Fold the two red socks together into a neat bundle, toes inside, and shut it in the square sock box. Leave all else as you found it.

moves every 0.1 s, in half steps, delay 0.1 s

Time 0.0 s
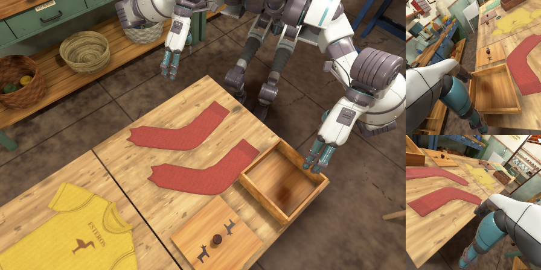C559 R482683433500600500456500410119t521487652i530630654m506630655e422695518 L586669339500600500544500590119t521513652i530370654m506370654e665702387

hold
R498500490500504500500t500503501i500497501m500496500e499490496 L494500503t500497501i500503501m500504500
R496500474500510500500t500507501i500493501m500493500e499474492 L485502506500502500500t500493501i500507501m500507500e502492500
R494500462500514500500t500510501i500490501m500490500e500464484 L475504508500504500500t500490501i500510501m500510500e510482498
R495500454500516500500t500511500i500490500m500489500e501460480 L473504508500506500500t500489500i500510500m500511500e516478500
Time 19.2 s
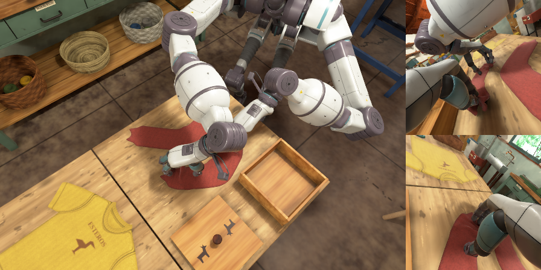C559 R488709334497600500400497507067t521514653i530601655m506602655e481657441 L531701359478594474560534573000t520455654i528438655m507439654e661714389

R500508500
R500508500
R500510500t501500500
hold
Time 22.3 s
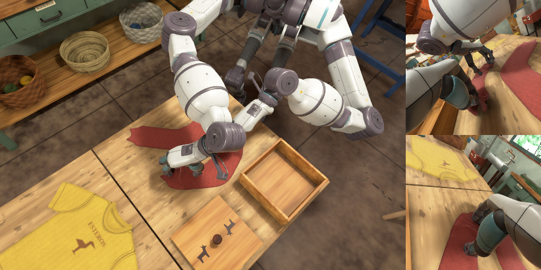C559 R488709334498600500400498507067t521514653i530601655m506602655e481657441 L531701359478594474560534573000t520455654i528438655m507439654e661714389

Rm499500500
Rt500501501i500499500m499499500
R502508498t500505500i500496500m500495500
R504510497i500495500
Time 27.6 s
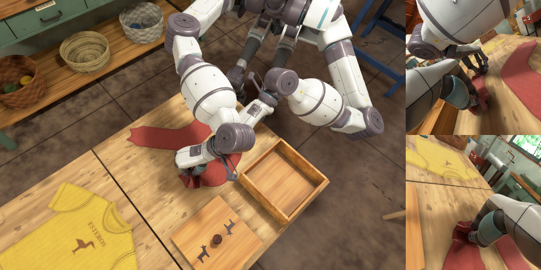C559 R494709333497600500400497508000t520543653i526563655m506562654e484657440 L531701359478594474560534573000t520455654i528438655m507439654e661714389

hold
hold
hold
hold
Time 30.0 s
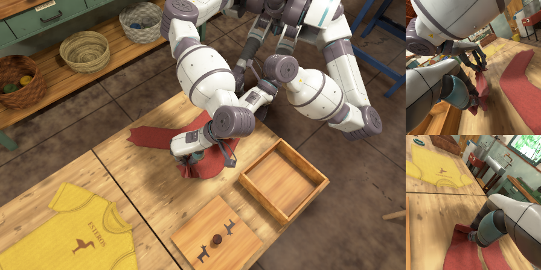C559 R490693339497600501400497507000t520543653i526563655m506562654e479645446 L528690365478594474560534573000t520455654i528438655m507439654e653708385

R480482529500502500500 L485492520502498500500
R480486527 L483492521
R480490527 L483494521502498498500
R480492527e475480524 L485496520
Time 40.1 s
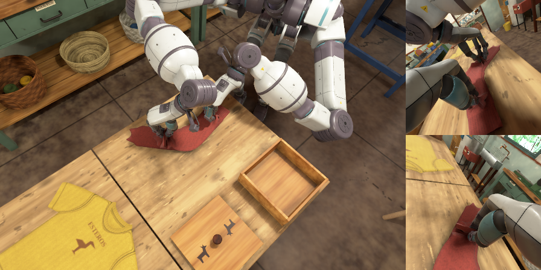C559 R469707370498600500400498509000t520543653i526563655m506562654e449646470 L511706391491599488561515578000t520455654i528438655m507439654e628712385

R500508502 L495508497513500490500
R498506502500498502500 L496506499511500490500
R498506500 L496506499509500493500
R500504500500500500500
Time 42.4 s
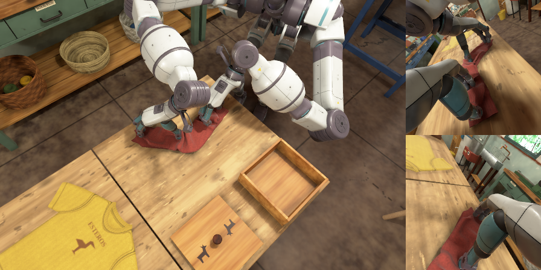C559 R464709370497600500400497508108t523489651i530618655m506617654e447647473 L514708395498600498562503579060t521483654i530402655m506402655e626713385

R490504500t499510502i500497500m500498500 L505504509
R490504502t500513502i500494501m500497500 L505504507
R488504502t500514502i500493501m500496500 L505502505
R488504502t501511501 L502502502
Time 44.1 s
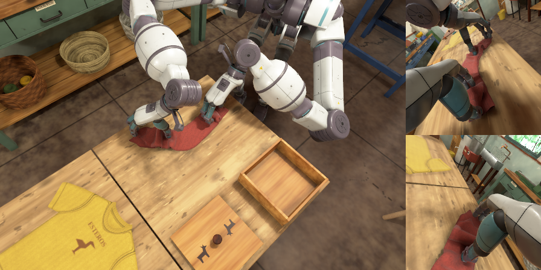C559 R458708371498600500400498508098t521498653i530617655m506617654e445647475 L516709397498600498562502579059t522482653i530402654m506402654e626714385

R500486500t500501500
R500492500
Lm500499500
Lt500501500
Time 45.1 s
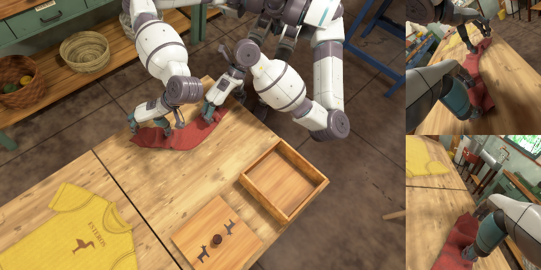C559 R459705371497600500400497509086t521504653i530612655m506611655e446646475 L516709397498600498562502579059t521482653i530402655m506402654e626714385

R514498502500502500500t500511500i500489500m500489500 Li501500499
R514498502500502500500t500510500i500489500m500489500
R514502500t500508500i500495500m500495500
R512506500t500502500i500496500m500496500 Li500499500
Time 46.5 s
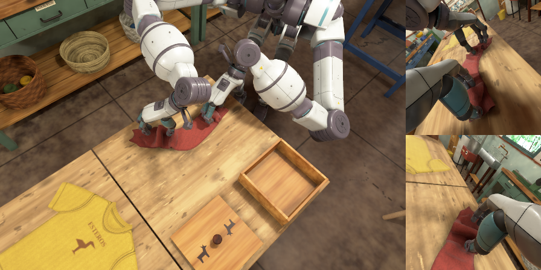C559 R465706372497600500401497510054t522520653i530595655m506595655e447646473 L516709397498600498562503579060t521482653i530402655m506402655e626714385

R498504500
Lm499500500
R500504500
Li500500499
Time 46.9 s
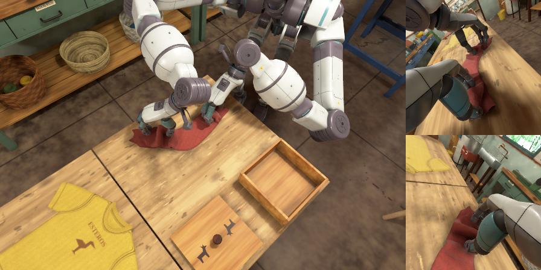C559 R464707372497600500401497511054t522520653i530595655m506595655e447647473 L516709397498600498562503579060t521482653i530402655m506402655e626714385

R500504500 Lm500499499
R500504500 Lt499500500
R500504498
R500504498
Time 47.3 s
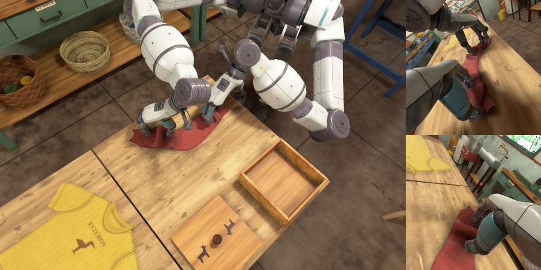C559 R464708372497600500401497511054t522520653i530595655m506595655e446647473 L516709397498600498562502579060t521482653i530402654m506402654e626714385

hold
Lt500501500m500500501
Lt501500500i501500501
Lt501500500
Lt500500499
Lt500501500
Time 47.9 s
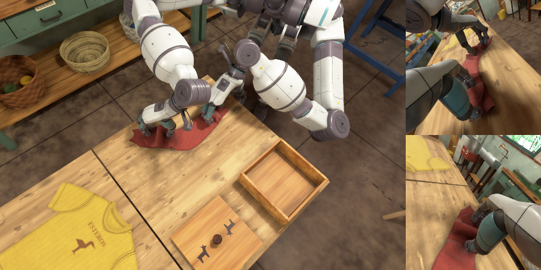C559 R464708371497600500401497510054t522520653i530595655m506595655e447647473 L516709397498600498562502579060t521482653i530402655m506402655e626714385

R500504500 Lt499500500
R500508500
R500508500 Li499500499
R500506500 Lt500500501
hold
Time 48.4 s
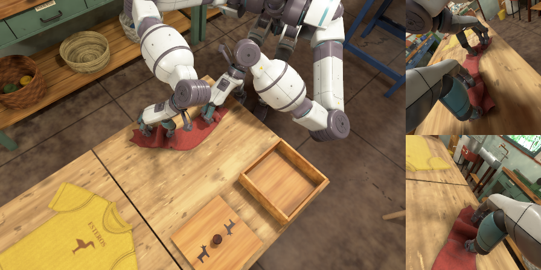C559 R465709372497600500401497511054t522521653i530595655m506595655e446648473 L516709397498600498562503579059t521482653i530402654m506402655e626714385

R498504500
Li500500501
Lt500501500m501500500
R500504498 Lt500501499
Rt499501500
hold
R498504500t500497500i500504500m500504500
R494502499500498500500t500492500i500507500m500507500 Lm499500500
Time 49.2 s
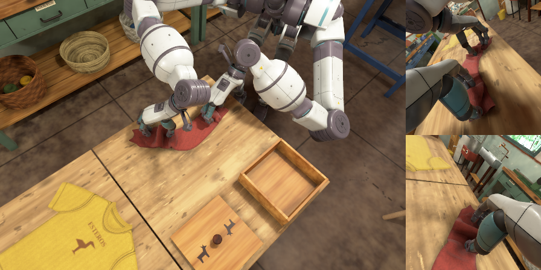C559 R464709371498600500401498511054t521520653i530595655m506595655e446648473 L516709397498600498562503579060t521482653i530402655m506402655e626714385

R490504498500496500500t500487500i500510500m500510500
R489504496500496500500t500486500i500509500m500509500
R491502495500496500500t500488499 Lt501500500
R491502495500496500500t501492499
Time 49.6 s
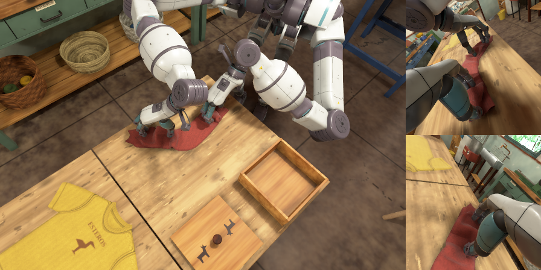C559 R462709371498600500400498508077t521508653i530606655m506606655e445648474 L516709397498600498562503579060t521482653i530402655m506402654e626714385

R493502497500496500500 Li501499499
R496502499t501498500
Rt501504501i500499500m500499500 Lt500500501
Rt500509501i500496500m500498500
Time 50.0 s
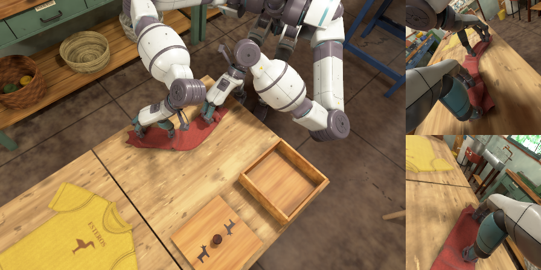C559 R461709371498600500400498506083t521503653i530607655m506607654e445648474 L516709397498600498562503579060t522482653i530402654m506402654e626714385

Rt500513501i500494500m500497500
Rm500497500
Rt500506500m500497500 Li499500501
Rt501504500i500497500m500496500 Lt500501500
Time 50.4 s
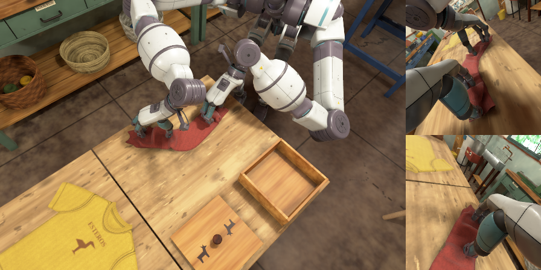C559 R461709371498600500400498506069t521513654i530601655m506604654e445648474 L516709397499600498562502579060t521482654i530401654m506402654e626714385

Rt501502500i500498500
Rm500497500 Li500501500
Rt500501500
Lm501500500
R498504498t500499500i500502500m500502500
R494504499t500491500i500510500m500510500 Lt500501499
R492504499500498500500t500485500i500518500m500517500
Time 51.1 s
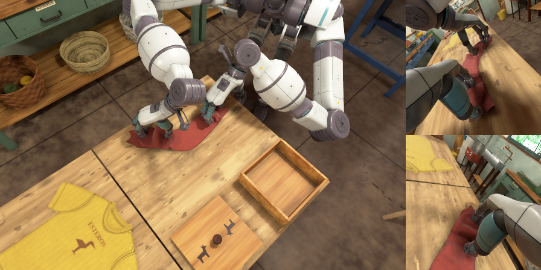C559 R461709370498600500400498506067t521513654i530600655m506601655e445648475 L516709397498600498562502579059t521482654i530402655m506402654e626714385

R492504499t501484500i500517500m500517500
R494502499500498500500t501487499i500511499m500514499 Lm499500500
R494502499t501490498m499509499
R494502499500498500500t500493499i500501500
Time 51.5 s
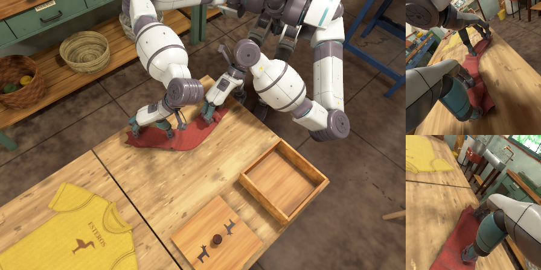C559 R460709371499600500400499505101t521497653i530619655m506620654e444648475 L516709397498600498562503579060t521482653i530402655m506402654e626714385

R492502499 Lt500500501
R494500499500498500500m500499500
R498502500t500503501i500499500m500499501
Rt500510502i500496501m501497501
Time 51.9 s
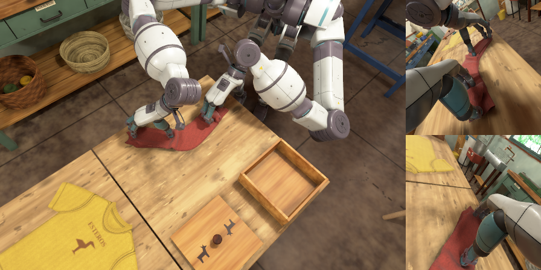C559 R458709370499600500400499503109t521492653i530619655m505623654e444648476 L516709397498600498562503579059t521482653i530402655m506402654e626714385

Rt500515502i500493501m501495501
Rt500518502i500491501m500494500
Rt500513501
Rt501507500
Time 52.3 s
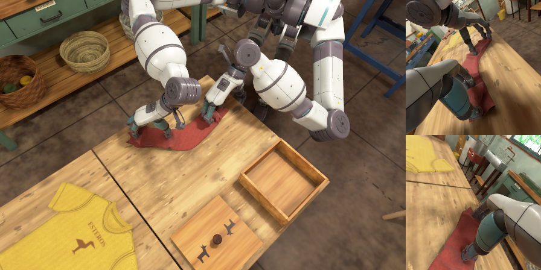C559 R459709371499600500400499503089t521505655i530611656m506617655e444648476 L516709397498600498562502579059t521482654i530402655m506402654e626714385

Rt501502499i500500499
Rt501499499i500502499
Rt500500499i500501499m500498500 Lm501500501
Ri500499500m500497500
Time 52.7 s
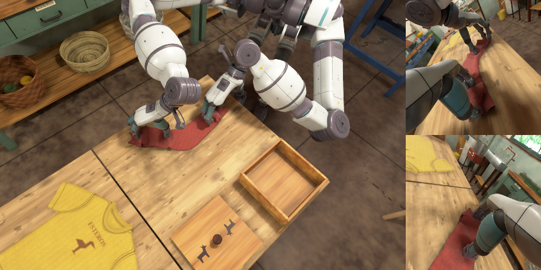C559 R458709371499600500400499503087t521506654i530611655m506616654e444648476 L516709397498600498562502579059t521482654i530402655m506402654e626714385

Ri500499500
Ri500499500m500498500
hold
R500502498t501500500 L498502500t500501500m499500500
R500498498500500502500m500499500 L498486500t500501499e505476491
R500494500 L500470500498500502500i500500499e514448484
R500490502 L502456500497500505500e517432481
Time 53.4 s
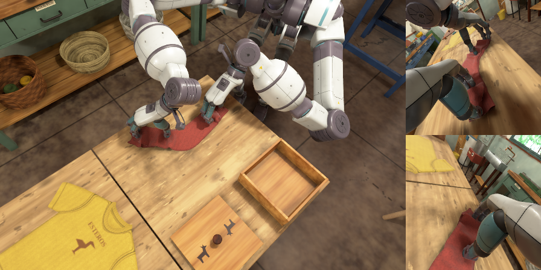C559 R458709370498600500400498503086t521505653i530610655m506613654e444648476 L515707397498600498562503579060t521482653i530402655m506402655e627708383

R502488500 L506452499494500503500t500499500i500499500m500500499e522428483
R500488500 L516454496496500503500e538422484
R500488498t500498500i500503500 L533456489497500505500i500500501e551434490
R500488498500500502500t500495500i500506500m500503500 L554460480497500505500e568464496
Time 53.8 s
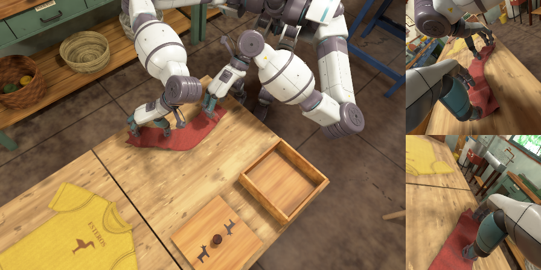C559 R458706371498600500400498503086t522505653i530610655m506613654e444646476 L518697397496600494562507578060t521482653i530401654m506402654e635693380

R502488498t500492500i500509500m500506500 L570464471497500505500e581484502
R500488498m500506500 L580472468497500505500e592492508
R498488500 L580478468496500503500
R494490501 L577484472496500503500
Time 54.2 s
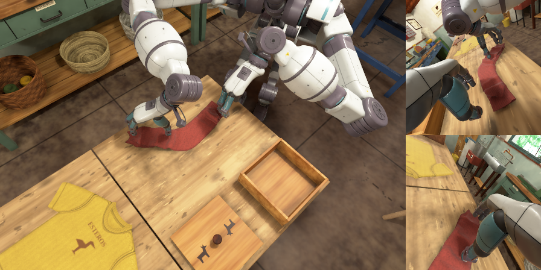C559 R458703370497600500400497503101t521497653i530619655m506618654e445645476 L533690390493599491561512578059t521482653i530402655m505402654e653690382

R492492501 L573488475496500503500
R490494500 L569492475496500503500
R490494500 L565492476
R488494502 L561496477498500502500e577496527
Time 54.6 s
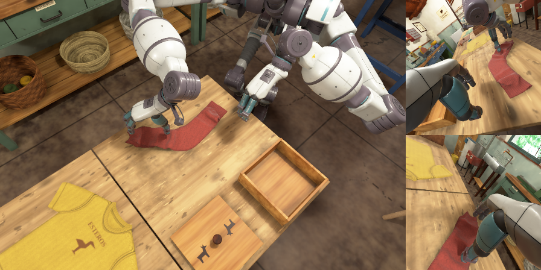C559 R456702370497600500400497503102t521497653i530619655m506619654e444645477 L548687385490599488561516577059t521482653i530402655m506402654e671691386

R488494500 L556498479498500502500
R490496500 L548498483498500500500
R492498499 L540498484
R494502501 L523498488500500500500
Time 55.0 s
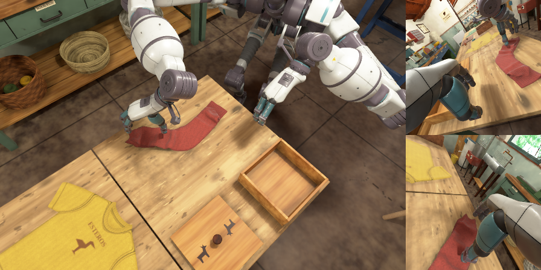C559 R454700370497600500400497503102t521497653i530619655m506619654e444644478 L560687381489598486561517577059t521482653i530402655m505402654e684691392

L507500495
hold
hold
R496502499t500502500m500498500
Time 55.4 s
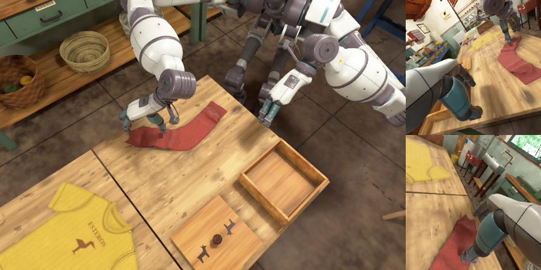C559 R454701370497600500400497503102t521497653i530619655m506619654e444644478 L562687380489598486561517577059t521482653i530402655m505402654e686691392

R491502497t500505500i500496500m500495500
R489504496500498500500t500508500i500493500m500492500 L500500500
R489506496500496498500t500510500i500490500m500490500
R490508498500496498500t500511500i500490500m500489500
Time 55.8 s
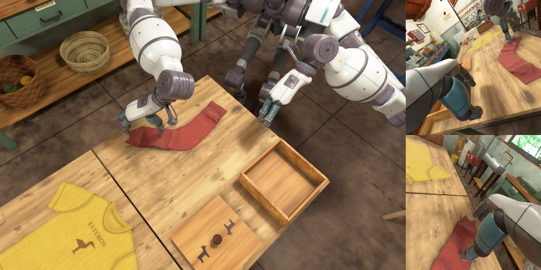C559 R452701370497600500400497502090t522503653i530614655m506613654e443645478 L562687380489598486561517577059t521482653i530402655m505402654e686691392

R490506498t500511500i500489500m500489500
R491508497500498500500t500511500i500489500m500489500
R495512497t500510500i500489500m500490500
R495514497500498500500t500508500i500496500m500495500
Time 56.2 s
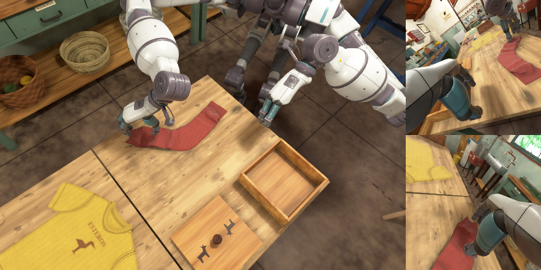C559 R450703369498600501400498500063t522516653i530600655m506599654e443646478 L562687380489598486561517577059t521482653i530402655m505402654e686691392

R496514499t500502500i500496500m500496500
R496514501t500502500i500497500
R498514500t500502500i500495500m500498500
R500514500t499500500i500499500
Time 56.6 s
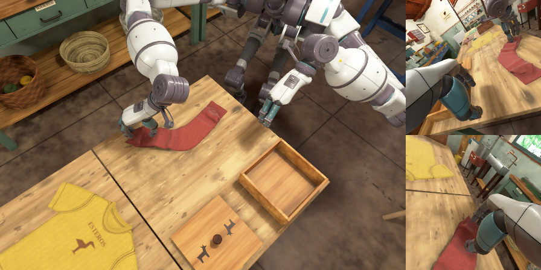C559 R449706369498600501400498499052t522521653i530594655m506594654e442648478 L562687380489598486561517577059t521482653i530402655m505402654e686691392

R500512500t500501500
hold
Rm500501500
hold
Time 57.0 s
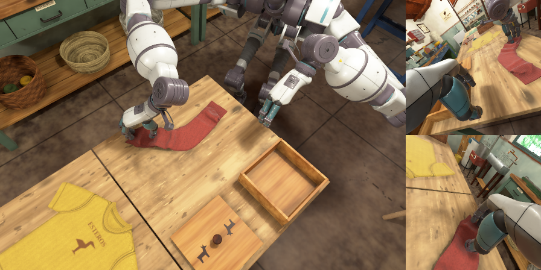C559 R449708369498600500400498499051t522522653i530594655m506594654e442648478 L562687380489598486561517577059t521482653i530402655m505402654e686691392

R500500500
hold
R500506500
R500510500
R500510500
R500510500
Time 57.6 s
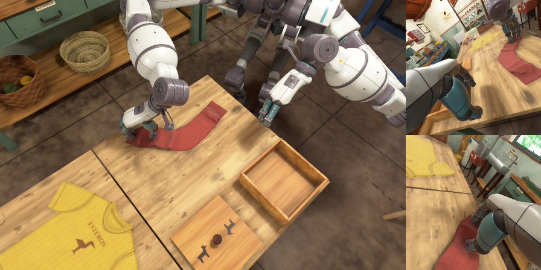C559 R449709369498600500400498499051t522523653i530594655m506594654e442649478 L562687380489598486561517577059t521482653i530402655m505402654e686691392

Rt500499500
hold
R498508500
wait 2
Rt500501500i500497499m500498500
R502508500t500504500i500494500m500495500
R506508499
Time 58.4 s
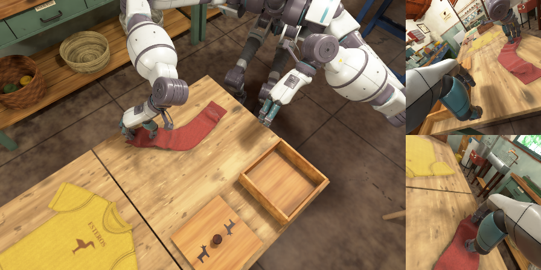C559 R449709369499600500400499500050t522522653i530592654m506593654e442649478 L562687380489598486561517577059t521482653i530402655m505402654e686691392

R506508499t500504500i500495500m500495500
R506508499t500504500i500494500m500495500
R506508499i500494500m500495500
R506508499t500503500i500495500m500495500
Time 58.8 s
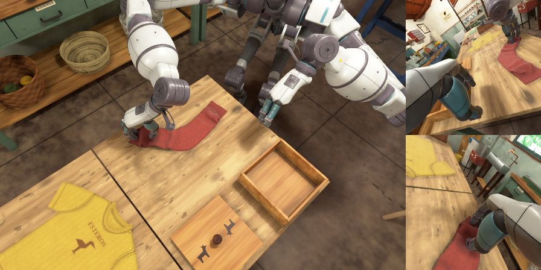C559 R451709369499600500400499500038t521527653i530585655m506587654e442649478 L562687380489598486561517577059t521482653i530402655m505402654e686691392

R506508499t500503500i500494500m500495500
R506508501t500503501i500494500m500495500
R506508501t500503501i500494500m500495500
R506508501t500503501i500494500m500495500
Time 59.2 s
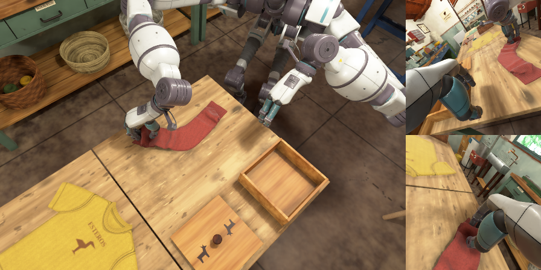C559 R452709369499600500400499499027t521532653i530579655m506580654e442649478 L562687380489598486561517577059t521482653i530402655m505402654e686691392

R506508499t500504500i500494500m500495500
R506508499t500504500i500493500m500495500
R506508499t500505500i500493499m500495500
R506508501t500504500i500493499m500495500
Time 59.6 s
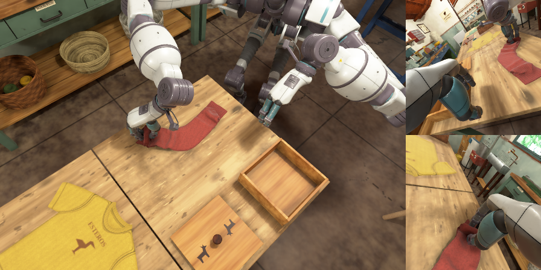C559 R453709369498600500400498499015t521538653i530571655m506574655e443649477 L562687380489598486561517577059t521482653i530402655m505402654e686691392

R506508501t500504500i500493500m500495500
R506508499t500504500i500495500m500495500
Rt500504500i500493499m500494500
Rt500505500m500494499
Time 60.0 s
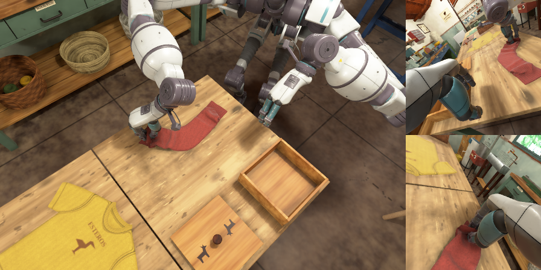C559 R455709369498600500400498500005t522542653i530566656m506569655e443649477 L562687380489598486561517577059t521482653i530402655m505402654e686691392

R500508500t500505500i500497499m500494499
Rt500502500i500496499m500496499
Rt501512496i499489496m500495497
Rt502523492i499483493m501491496
R500508500t503531488i498477490m501489494
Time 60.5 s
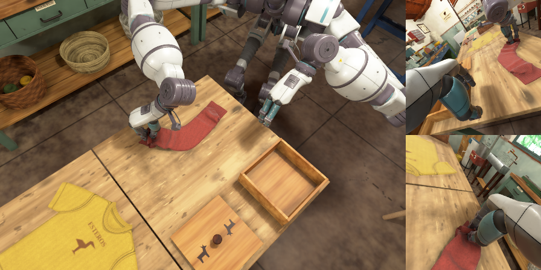C559 R455709369498600500400498499001t522543654i531564655m506565655e443649477 L562687380489598486561517577059t521482653i530402655m505402654e686691392

Rt503530489
Rm501490495
Ri497479491
hold
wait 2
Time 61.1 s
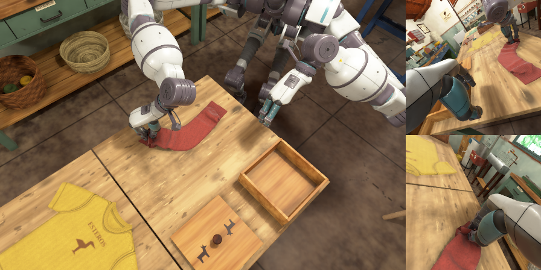C559 R455709369498600500400498499000t520543654i528564655m506563654e443649477 L562687380489598486561517577059t521482653i530402655m505402654e686691392

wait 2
R502496500
R504490501
R506484501500498502500
R510480498
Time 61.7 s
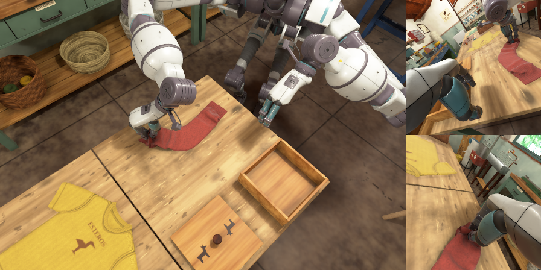C559 R455707369498600500400498499000t520543654i528564655m506563654e443648477 L562687380489598486561517577059t521482653i530402655m505402654e686691392

R514474498500496500500
R516472500500494500500
R520472499500492500500
R524474498500490500500
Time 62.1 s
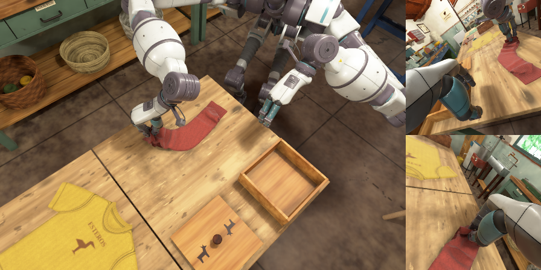C559 R458702369498600500400498496000t520543654i527564655m506563654e444645477 L562687380489598486561517577059t521482653i530402655m505402654e686691392

R526478498500490500500
R526482498500490500500
R526486498502488500500
R524488498502488498500
